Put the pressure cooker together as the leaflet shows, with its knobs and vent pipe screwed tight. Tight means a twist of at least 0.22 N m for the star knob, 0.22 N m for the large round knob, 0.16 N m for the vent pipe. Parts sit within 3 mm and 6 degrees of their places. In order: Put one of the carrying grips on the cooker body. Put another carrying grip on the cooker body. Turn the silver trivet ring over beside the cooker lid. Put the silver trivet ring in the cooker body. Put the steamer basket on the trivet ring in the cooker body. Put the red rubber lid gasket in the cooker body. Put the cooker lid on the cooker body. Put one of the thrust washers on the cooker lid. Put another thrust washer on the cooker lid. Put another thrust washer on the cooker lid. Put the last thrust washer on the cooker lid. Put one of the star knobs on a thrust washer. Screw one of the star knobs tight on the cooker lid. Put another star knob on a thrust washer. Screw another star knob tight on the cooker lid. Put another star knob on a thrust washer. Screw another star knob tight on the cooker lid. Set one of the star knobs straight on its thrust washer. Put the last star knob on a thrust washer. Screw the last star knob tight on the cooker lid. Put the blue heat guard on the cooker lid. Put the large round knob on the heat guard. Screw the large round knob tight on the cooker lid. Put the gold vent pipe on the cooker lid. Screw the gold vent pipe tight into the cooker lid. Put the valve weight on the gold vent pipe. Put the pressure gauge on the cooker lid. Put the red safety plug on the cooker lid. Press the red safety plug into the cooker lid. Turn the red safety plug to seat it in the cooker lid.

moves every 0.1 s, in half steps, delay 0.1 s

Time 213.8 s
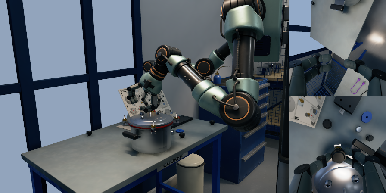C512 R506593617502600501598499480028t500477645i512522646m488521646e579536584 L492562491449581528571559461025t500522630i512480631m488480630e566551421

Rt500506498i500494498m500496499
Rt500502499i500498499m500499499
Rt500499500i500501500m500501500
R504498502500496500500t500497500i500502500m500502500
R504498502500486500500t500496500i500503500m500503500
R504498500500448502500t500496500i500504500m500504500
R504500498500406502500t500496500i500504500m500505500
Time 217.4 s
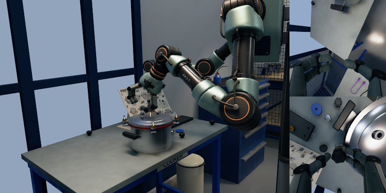C512 R506593619502600499484499401032t500475645i512524647m488525647e579536584 L492562491449581528571559461025t500522630i512480631m488480630e566551421

R504498500500594502500t500505500
R504500498500614502500t500502499i500497499m500497499
R502500498500620500500t500505498i500493498m500494499
R502498496500622500500t500508497i500490497m500492498
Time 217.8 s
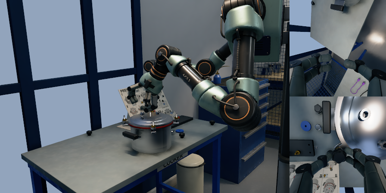C512 R507593619500600498427499431029t500478646i512524647m488525646e580537584 L492562491449581528571559461025t500522630i512480631m488480630e566551421

R502498498500620500500t500509497
R500498498500620500500t500508497i500492498m500495499
R500498498500620500500t500507498i500494499m500497500
R500498498500618500500t500508497i500493498m500496499
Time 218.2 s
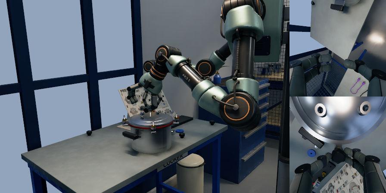C512 R508593618499600499401499512028t500478645i512522646m488523646e580537584 L492562491449581528571559461025t500522630i512480631m488480630e566551421

R500498498500618500500t500509497
R500498500500620500500t500510497i500492498m500495499
R500498500500620500500
R500498500500620500500
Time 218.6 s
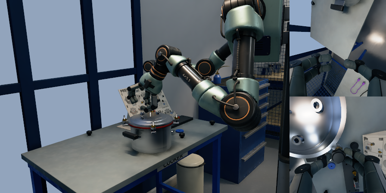C512 R508593617499600500444500583027t500478645i512522646m488523646e579537584 L492562491449581528571559461025t500522630i512480631m488480630e566551421

R500498500502620500500
R500498500502620500500
R500498502500618502500
R500498502500622502500
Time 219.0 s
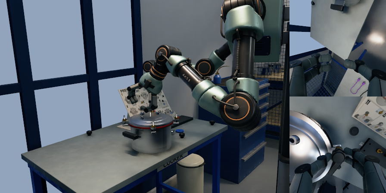C512 R507593616499600501527499596027t500478645i512522647m488523646e579536584 L492562491449581528571559461025t500522630i512480631m488480630e566551421

R500498502500620500500
R502498502500618500500
R502498502500618500500
R502498502500620500500
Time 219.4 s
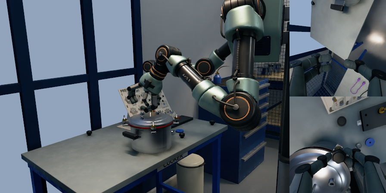C512 R506593616500600502591499542027t500478645i512522647m488523647e579536584 L492562491449581528571559461025t500522630i512480631m488480630e566551421

R504498502500614500500
R504498502500572500500
R504498500500528500500t500508498i500492498
R502498500t500506498i500494498m500496499
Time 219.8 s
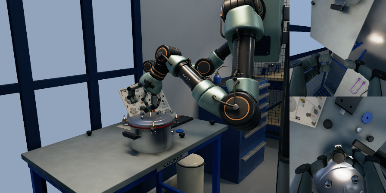C512 R505593617501600501598499480027t500478645i512522647m488523647e579536584 L492562491449581528571559461025t500522630i512480631m488480630e566551421

hold
hold
Rt500505499i500495499m500497499
R502498500500498500500t500502500i500498500m500499500
R502498498500494500500t500499500i500501500m500501500
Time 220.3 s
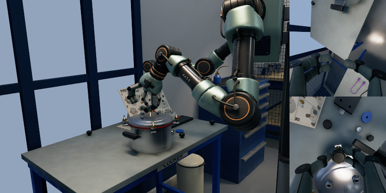C512 R505593617501600501598499479028t500478645i512523647m488524647e578536584 L492562491449581528571559461025t500522630i512480631m488480630e566551421

R502498498500484500500t500498500i500502500m500502500
R504498498500446500500t500496500i500503500m500503500
R504498498500406502500t500496500i500504500m500504500
R504498498500386502500t500495500m500504500
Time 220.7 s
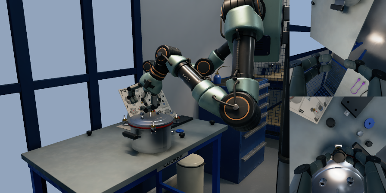C512 R505593617501600502600499506034t500475646i512526647m488526647e578536584 L492562491449581528571559461025t500522630i512480631m488480630e566551421

R504498498500382500500m500502500
R504498498500382500500
R504498498500380500500
R504498498500382500500
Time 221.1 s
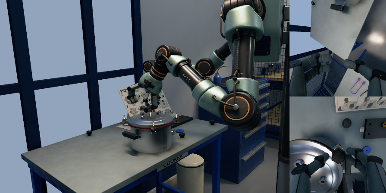C512 R506593616499600501561499580041t500471646i512529647m488529647e579536584 L492562491449581528571559461025t500522630i512480631m488480630e566551421

R504498498500378500500
R504498500500380500500
R504498500500378500500
R504498500500380500500
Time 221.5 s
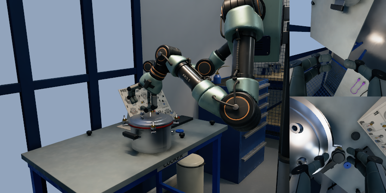C512 R507593616499600501478499598041t500471646i512529647m488529647e579537583 L492562491449581528571559461025t500522630i512480631m488480630e566551421

R506498501500380500500
R506498503500378500500
R504498502500382500500
R504498502500380500500
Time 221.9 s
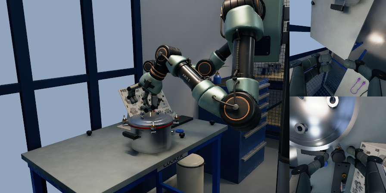C512 R508593618499600500411499546041t500471646i512529647m488529647e580537583 L492562491449581528571559461025t500522630i512480631m488480630e566551421

R504498502498380500500
R502498502498378500500
R502498502500380500500
R502498502500382500500
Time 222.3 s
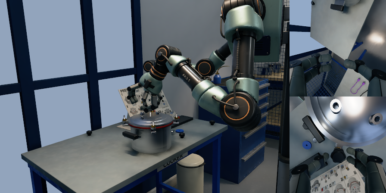C512 R507593619500600498408499461041t500471646i512529647m488529647e579537584 L492562491449581528571559461025t500522630i512480631m488480630e566551421

R500498500500382500500
R500496500500382502500
R502496500500386502500
R504498500500428500500
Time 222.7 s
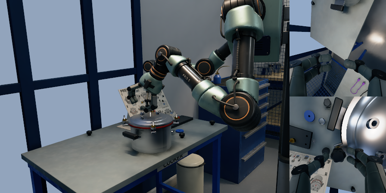C512 R506593619501600498469499405041t500471646i512529647m488529647e579536584 L492562491449581528571559461025t500522630i512480631m488480630e566551421

hold
R502498500
hold
Rt500505500i500495500m500495500
Rt500506500i500494500
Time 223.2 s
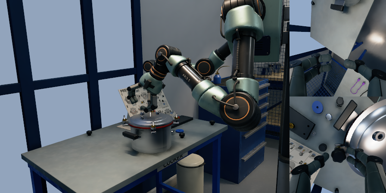C512 R506593619501600499490499400040t500471646i512528647m488529647e579536585 L492562491449581528571559461025t500522630i512480631m488480630e566551421

R504498500500502500500i500494500m500494500
R504498500500506500500t500506500i500494500m500494500
R504498500500514500500t500506500i500499499m500494500
R504498500500552500500t500502499i500497499m500499499
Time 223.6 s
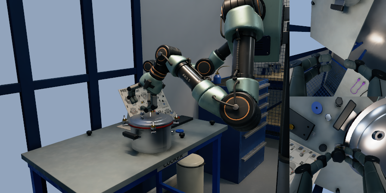C512 R506593619501600499487499401029t500477646i512524648m488523647e579536585 L492562491449581528571559461025t500522630i512480631m488480630e566551421

R504498500500594500500t500505498i500494498m500496498
R504498498500616500500t500508497i500491498m500493498
R504498498500620500500t500509497m500492498
R504496498502622500500t500509497i500491498m500493498
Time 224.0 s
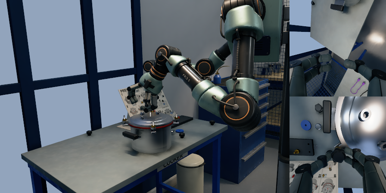C512 R507593619501600498429499429027t500478646i512523647m488522647e579536584 L492562491449581528571559461025t500522630i512480631m488480630e566551421

R504498500500620500500t500510496m500493498
R502498500500620500500i500491497
R502498500500620500500
R502498498502618500500t500510497
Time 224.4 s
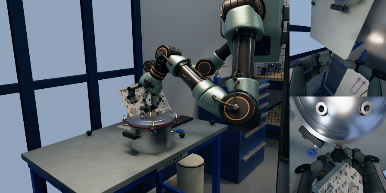C512 R508593618500600498400500510027t500478645i512522647m488522646e579537584 L492562491449581528571559461025t500522630i512480631m488480630e566551421

R502498498500620500500
R502498498500622502500
R500498500500618502500
R500498498500620500500
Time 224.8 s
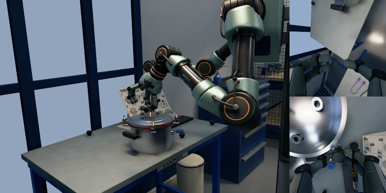C512 R508593617498600500443499582027t500477645i512522647m488521646e580537584 L492562491449581528571559461025t500522630i512480631m488480630e566551421

R500498498500620500500
R500498500500622500500
R500498500500620500500
R500496500500620500500
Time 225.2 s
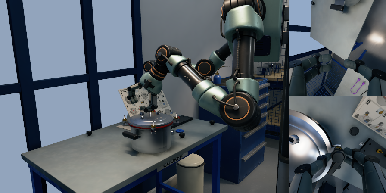C512 R507593616499600501526499597027t500477645i512522647m488521646e579537584 L492562491449581528571559461025t500522630i512480631m488480630e566551421

R500496500500620500500
R500498502500622500500
R500498502500620500500
R502496504502622500500
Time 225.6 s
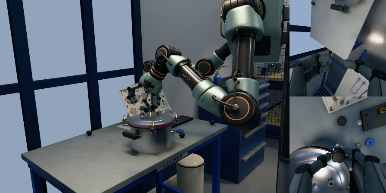C512 R506594616500600501591499543027t500478645i512522647m488522646e579536584 L492562491449581528571559461025t500522630i512480631m488480630e566551421

R502498504502612500500
R502498502500572500500
R502496502500528500500
hold
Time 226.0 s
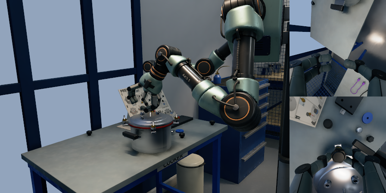C512 R505594617501600501598499480027t500478645i512522647m488522646e579536584 L492562491449581528571559461025t500522630i512480631m488480630e566551421

hold
Rt500507498i500494499m500494499
R502498500500496500500t500503499i500498499m500498499
R502498500500494500500t500499500i500501500m500501500
R504498500500486500500t500498500i500502500m500502500
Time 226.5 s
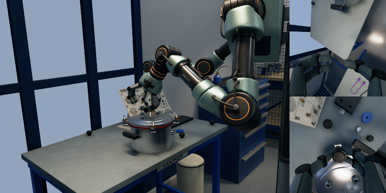C512 R505593617501600501598499481028t500478645i512524647m488523647e578536584 L492562491449581528571559461025t500522630i512480631m488480630e566551421

R504498500500450500500t500496500i500503500m500503500
R504498500500412500500t500495500i500504500m500504500
R504498498500394500500t500495500m500505500
R504500498500390500500m500503500
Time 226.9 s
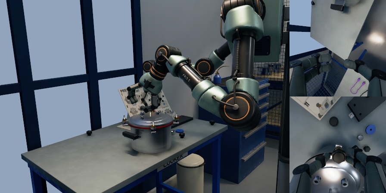C512 R506593617501600502597499525037t500473645i512527647m488527647e578536584 L492562491449581528571559461025t500522630i512480631m488480630e566551421

R504500498500390500500m500501500
R504498498500386500500
R504498498500386500500
R506498499498388500500
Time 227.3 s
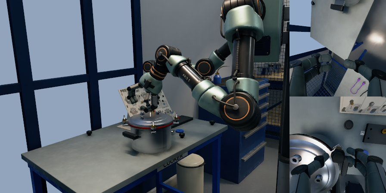C512 R507594616499600502549499587041t500471646i512529647m488529647e579536584 L492562491449581528571559461025t500522630i512480631m488480630e566551421

R506498501498388500500
R506498501500388500500
R504498500500388502500
R504498500500386500500
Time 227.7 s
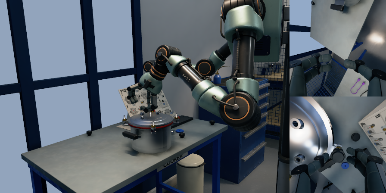C512 R508594617499600501470499596041t500471646i512529647m488529647e579537584 L492562491449581528571559461025t500522630i512480631m488480630e566551421

R504498500500390500500
R504498500500388500500
R504498500500386500500
R504498502500390500500
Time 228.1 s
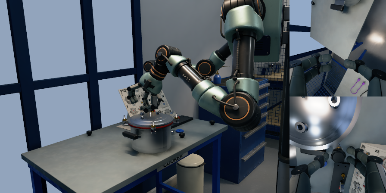C512 R508594618499600499410499544041t500471646i512529647m488529647e580537584 L492562491449581528571559461025t500522630i512480631m488480630e566551421

R502498502500390500500
R502498502500390500500
R502498500500390500500
R502496500500390500500
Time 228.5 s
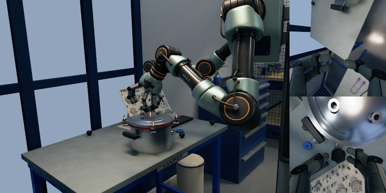C512 R508594619500600499406499466041t500471646i512529647m488529647e580537584 L492562491449581528571559461025t500522630i512480631m488480630e566551421

R502496502500388500500
R502498502500388500500
R502498500500390500500
R502498500500394500500
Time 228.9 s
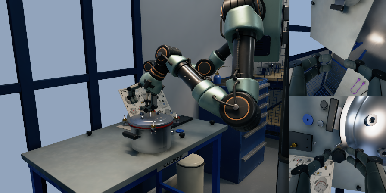C512 R507594619501600499459499409041t500471646i512529647m488529647e579537584 L492562491449581528571559461025t500522630i512480631m488480630e566551421

R502498500500430500500
R502498500
R502496500500496500500
hold
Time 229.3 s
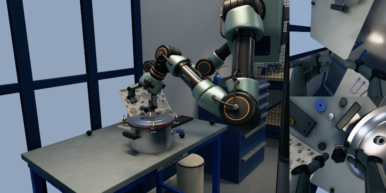C512 R506593619502600499499499400041t500471646i512529647m488529647e579536584 L492562491449581528571559461025t500522630i512480631m488480630e566551421

Rt500504500i500495500m500495500
R504500498500502500500t500505500i500494500
R504498500500504500500t500505500i500494500m500494500
R504498500500506500500t500505500i500494500m500494500
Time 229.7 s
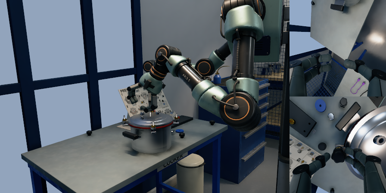C512 R506593619502600499499499400033t500475645i512524647m488525647e579536584 L492562491449581528571559461025t500522630i512480631m488480630e566551421

R502498500500514500500t500505500i500499500m500499500
R504500500500550500500t500501500i500498499m500498499
R504500500500588502500t500504498i500495498m500495498
R504500500500608502500t500507497i500492497m500492498
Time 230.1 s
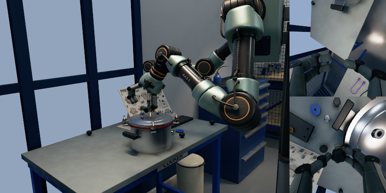C512 R507594619502600499474499404029t500477646i512523647m488524647e579536584 L492562491449581528571559461025t500522630i512480631m488480630e566551421

R504498500500610500500t500510497i500491498m500492498
R504498500500614500500
R504498500500614500500
R504498498500614500500
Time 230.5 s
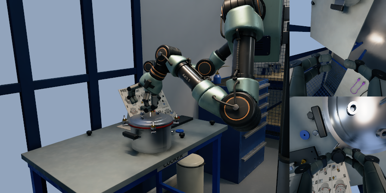C512 R508594619500600498412499452027t500478645i512522647m488522646e580537584 L492562491449581528571559461025t500522630i512480631m488480630e566551421

R504498498500610500500
R502498498500612500500
R502498500500610500500
R504498500500612500500
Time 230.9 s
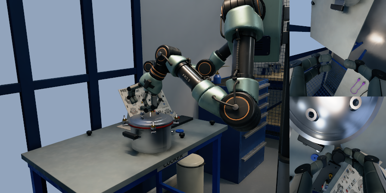C512 R508594618499600499405499530027t500478645i512522647m488522646e580537584 L492562491449581528571559461025t500522630i512480631m488480630e566551421

R504498500500612500500
R502498500500614500500
R502498500500614500500
R502498500500612500500
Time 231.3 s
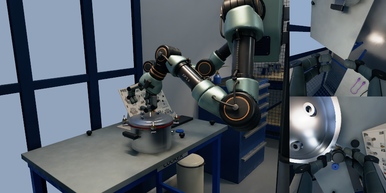C512 R508594617499600500456499590027t500477645i512521647m488522646e580537584 L492562491449581528571559461025t500522630i512480631m488480630e566551421

R502498500500612500500
R502498500500612500500
R502498500500614500500
R502498500500610500500
